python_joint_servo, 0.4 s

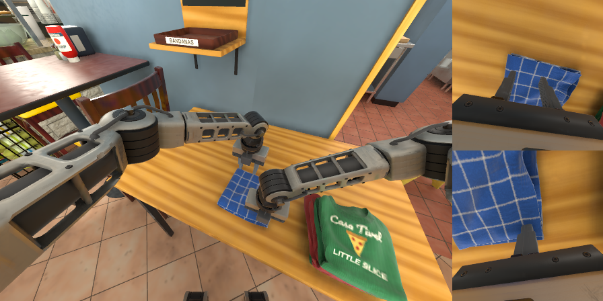R joints 79 34 -115 121 -120 71 -62, 318 -116 21, 8 -3 -100, -39 -92 0, 0. L joints 80 -6 -101 59 -96 73 41, 480 -83 66, 6 -3 -100, -45 -89 0, 46. Torso joints 445. Base. Head 0 45. Camera 121 0 521, 71 0 -71, 0 -100 0
right.servo_j([1.374, 0.597, -2.006, 2.105, -2.093, 1.243, -1.084])
right.gripper.move(0.000)
left.servo_j([1.394, -0.108, -1.766, 1.031, -1.680, 1.283, 0.710])
left.gripper.move(0.046)
torso.move(0.445)
base.move(0.000, 0.000, 0.000)
head.move(-0.001, 0.786)

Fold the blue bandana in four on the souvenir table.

right.servo_j([1.382, 0.656, -2.022, 2.152, -2.113, 1.240, -1.092])
left.servo_j([1.392, -0.088, -1.764, 1.030, -1.672, 1.283, 0.680])
